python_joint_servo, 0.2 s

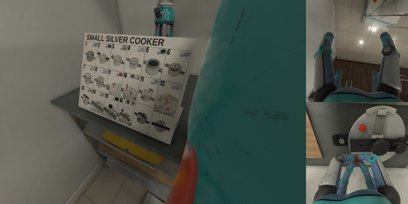R joints 7 92 -3 97 92 -92 47, 353 -577 218, 0 -1 -100, 79 -62 1, 10, tips 0 -12 123, 12 0 123, 0 12 123, -12 0 123. L joints 60 80 -71 138 -100 78 -48, 302 298 146, 0 0 -100, -50 -87 0, 126, tips 0 73 123, 73 0 123, 0 -73 123, -73 0 123. Torso joints 511. Base. Head -60 38. Camera 119 -75 297, 39 -68 -62, -87 -50 0
right.servo_j([0.115, 1.604, -0.060, 1.701, 1.602, -1.605, 0.827])
right.gripper.move(0.010)
right.move_thumb(0.000, -0.012, 0.123)
right.move_index(0.012, 0.000, 0.123)
right.move_middle(0.000, 0.012, 0.123)
right.move_ring(-0.012, 0.000, 0.123)
left.servo_j([1.050, 1.403, -1.237, 2.415, -1.744, 1.362, -0.834])
left.gripper.move(0.126)
left.move_thumb(0.000, 0.073, 0.123)
left.move_index(0.073, 0.000, 0.123)
left.move_middle(0.000, -0.073, 0.123)
left.move_ring(-0.073, 0.000, 0.123)
torso.move(0.511)
base.move(0.000, 0.000, 0.000)
head.move(-1.046, 0.662)

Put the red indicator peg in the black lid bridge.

right.servo_j([0.132, 1.591, -0.077, 1.698, 1.591, -1.606, 0.830])
right.gripper.move(0.000)
right.move_thumb(0.000, -0.005, 0.120)
right.move_index(0.002, -0.001, 0.118)
right.move_middle(0.001, 0.002, 0.118)
right.move_ring(-0.002, -0.001, 0.118)
head.move(-1.044, 0.663)
